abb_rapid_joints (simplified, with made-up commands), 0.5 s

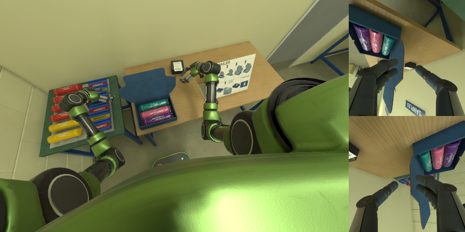R joints 19 14 101 33 -67 -160, 637 -250 244, 27 65 -71, -93 38 0, 36, tips 0 -27 146, 12 26 147, -12 26 147. L joints 20 14 100 34 -67 -160, 638 254 243, 26 -66 -71, 93 37 0, 36, tips 0 27 146, 12 -26 147, -12 -26 147. Torso joints 710. Base. Camera 91 -18 892, 39 -12 -91, -30 -95 0
T_ROB_R: MoveAbsJ [19.0,13.8,100.6,33.3,-67.0,-159.6], v10, fine, tool0;
T_ROB_R: g_MoveTo 36.2;
T_ROB_R: Set_thumb [0.0,-27.3,145.8];
T_ROB_R: Set_index [11.5,25.9,146.6];
T_ROB_R: Set_middle [-11.5,26.2,146.6];
T_ROB_L: MoveAbsJ [19.6,14.4,99.6,33.9,-67.4,-160.0], v10, fine, tool0;
T_ROB_L: g_MoveTo 35.6;
T_ROB_L: Set_thumb [0.0,26.7,145.6];
T_ROB_L: Set_index [11.5,-25.9,146.6];
T_ROB_L: Set_middle [-11.5,-26.0,146.7];
Set_torso [710.1];
Set_base [0.0,0.0,0.0];

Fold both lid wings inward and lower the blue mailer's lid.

T_ROB_R: MoveAbsJ [11.5,11.2,101.0,27.9,-62.1,-153.8], v150, fine, tool0;
T_ROB_R: g_MoveTo 25.4;
T_ROB_R: Set_thumb [0.0,-20.6,144.0];
T_ROB_R: Set_index [11.5,20.3,145.2];
T_ROB_R: Set_middle [-11.5,20.6,145.2];
T_ROB_L: MoveAbsJ [12.1,11.9,100.0,28.5,-62.7,-154.6], v150, fine, tool0;
T_ROB_L: g_MoveTo 24.3;
T_ROB_L: Set_thumb [0.0,19.1,144.1];
T_ROB_L: Set_index [11.5,-21.5,145.5];
T_ROB_L: Set_middle [-11.5,-20.1,145.3];
